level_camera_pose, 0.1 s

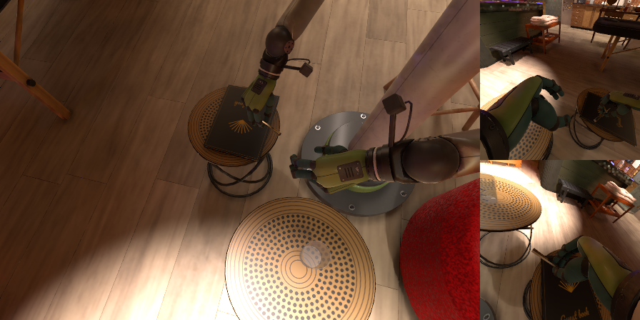R 31 690 419, 12 98 -18, -71 -4 -70, 5, tips 16 36 124, 24 56 125, 7 55 125, -10 41 56, -22 42 51. L 119 539 235, -31 77 56, 89 3 45, 44, tips 15 -18 124, 24 -76 125, 6 -76 125, -10 -40 66, -22 -39 59. Camera 1247, -5 92 39, 100 6 0
R508673355512598482429496430005t500500500i500500500m500500500r500500500l500500500 L530635309469577556589503545044t500500500i500500500m500500500r500500500l500500500

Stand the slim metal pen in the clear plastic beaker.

R510666348519594471424495435000t502515495i498494498m499491496r500502500l501500500 L529635309472577558590501543043m500501500r500500499
